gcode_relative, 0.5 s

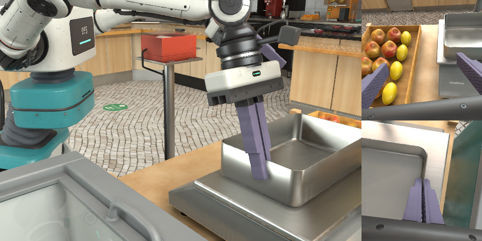R 600 -546 149, 22 -22 -95, -71 -71 0, 3. L 658 -193 248, 68 -45 -58, -55 -84 0, 128. Camera 508 -1067 410, -7 94 -33, 100 7 0

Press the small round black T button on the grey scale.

T1 G91 G1 X-0.3 Y-0.3 Z0.0 A0.0 B0.0 C0.0 S33.6
T2 G91 G1 X0.6 Y-0.3 Z0.7
